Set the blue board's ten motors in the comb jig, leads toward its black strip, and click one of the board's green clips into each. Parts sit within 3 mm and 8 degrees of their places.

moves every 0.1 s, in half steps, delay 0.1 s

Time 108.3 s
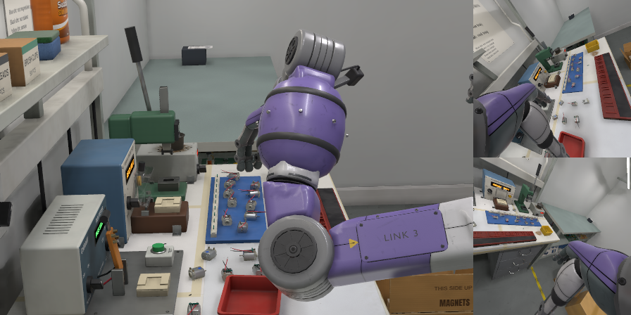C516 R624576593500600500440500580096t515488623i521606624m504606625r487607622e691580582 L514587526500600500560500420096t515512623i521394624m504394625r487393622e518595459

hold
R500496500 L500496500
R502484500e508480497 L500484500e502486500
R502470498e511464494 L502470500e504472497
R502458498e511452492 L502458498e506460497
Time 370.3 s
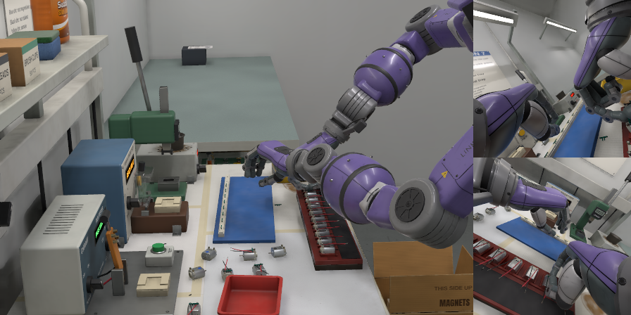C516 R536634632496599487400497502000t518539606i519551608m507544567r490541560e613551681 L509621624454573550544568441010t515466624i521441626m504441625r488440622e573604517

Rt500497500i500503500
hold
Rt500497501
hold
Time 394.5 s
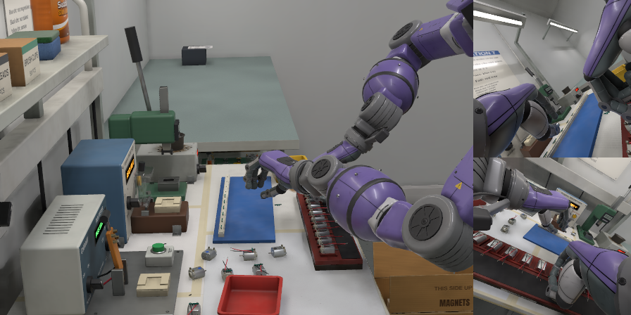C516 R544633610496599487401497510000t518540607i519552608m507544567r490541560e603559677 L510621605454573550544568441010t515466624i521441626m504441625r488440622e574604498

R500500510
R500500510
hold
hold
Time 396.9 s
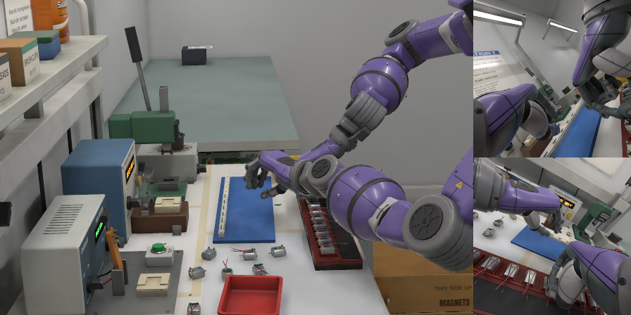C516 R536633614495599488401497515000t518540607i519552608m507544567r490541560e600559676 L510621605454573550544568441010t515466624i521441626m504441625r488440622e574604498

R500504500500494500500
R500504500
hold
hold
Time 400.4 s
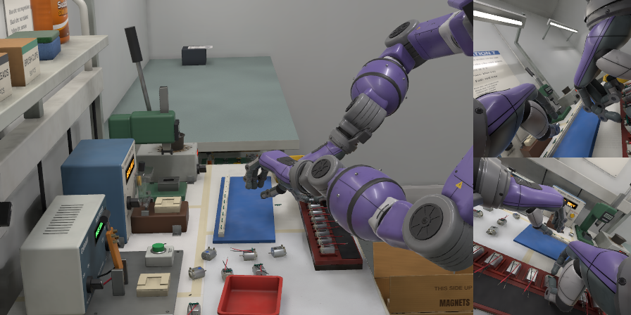C516 R536634613495599487401497512002t518535607i518559609m507544567r490541560e600559676 L510621605454573550544568441010t515466624i521441626m504441625r488440622e574604498

R496490501500502500500i500499499m500499505r500499504
R494494501500504500500m500499505r500499504
R488498500500506500500r500500503
R482502501m499500502r500500502
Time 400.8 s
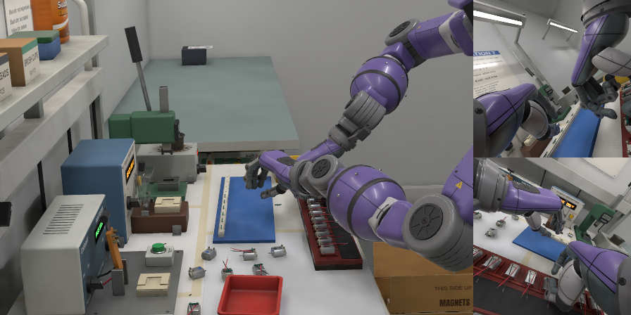C516 R535632613495599487401497513002t518535607i518559608m507543572r490540564e599559676 L510621605454573550544568441010t515466624i521441626m504441625r488440622e574604498

R488506500500502500500
R496508501m500500502r500500501
R500508500
R500508500
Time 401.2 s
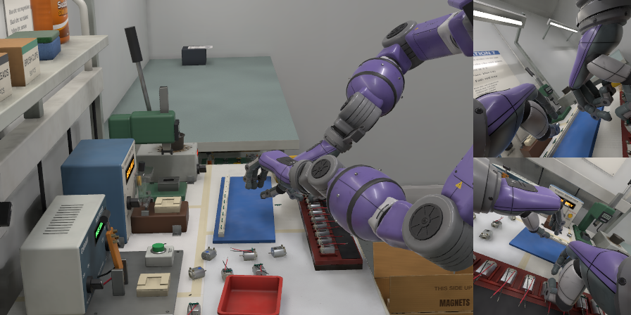C516 R533633613495599488401497515002t518535607i518559608m506543574r490540566e598560676 L510621605454573550544568441010t515466624i521441626m504441625r488440622e574604498

hold
hold
hold
R500500500 L500500498
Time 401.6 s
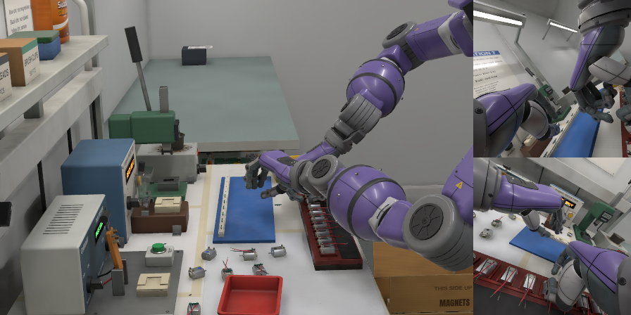C516 R533634613495599488401497515001t518535606i518559608m507543574r490540566e598560676 L510621605454573550544568441010t515466624i521441626m504441625r488440622e574604498

R500494500t500500501 L499500496
R498486500 L499500492
R496478503 L500500488
R483474509 L500500486
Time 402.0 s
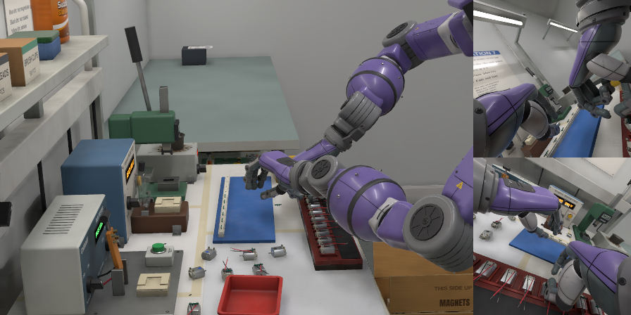C516 R533631613495599488401497515001t518535607i518559608m507543574r490540566e598559676 L510621603454573550544568441010t515466624i521441626m504441625r488440622e574604497

R465472520 L502500486
R430474541 L500500488
R402480556e473482495 L500500488
R383488565500498500500e461486488 L500500486
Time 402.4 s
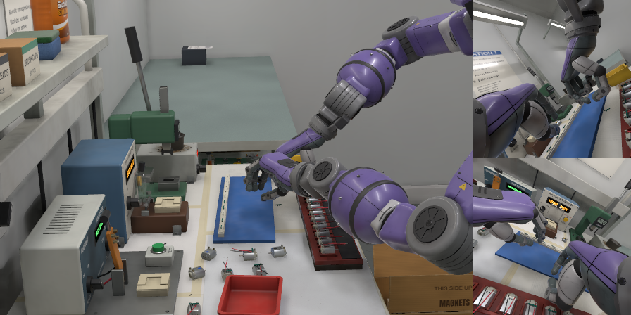C516 R520626621495599488401497515001t518535607i518559608m507543574r490540566e596556676 L510621600454573550544568441010t515466624i521441626m504441625r488440622e575604494

R384498567e454494482 L500500486
R384510567e445502473 L500500486
R391522564500498502500 L500502488
R415534549 L500500486
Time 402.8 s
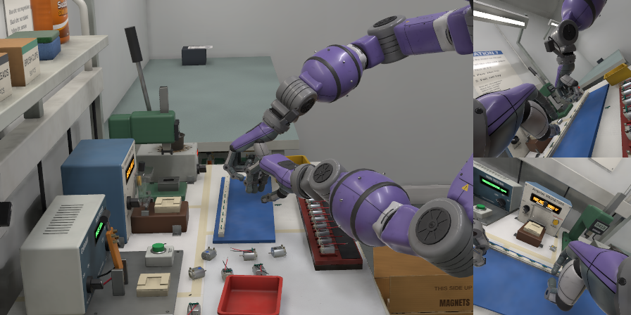C516 R499627632496599487401498514001t518535607i518559608m507543574r490540566e588555672 L510621598454573550544568441010t515466624i521441626m504441625r488440622e575604492

R445542532 L500500486
R476540514 L500500490
R495530505 L501500494
R500518502
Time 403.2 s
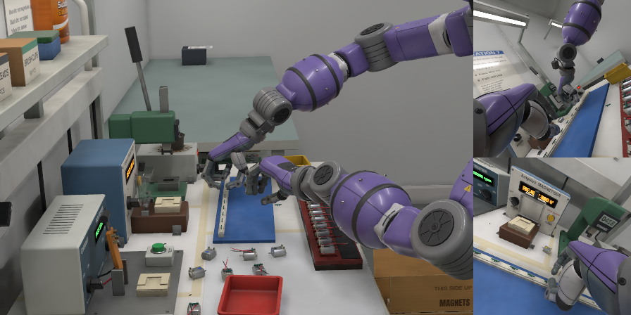C516 R488635638495599487401497513001t518535607i518559608m507543574r490540566e580558667 L510621595454573550544568441010t515466624i521441626m504441625r488440622e575603490

hold
hold
hold
R502508500
R502514500
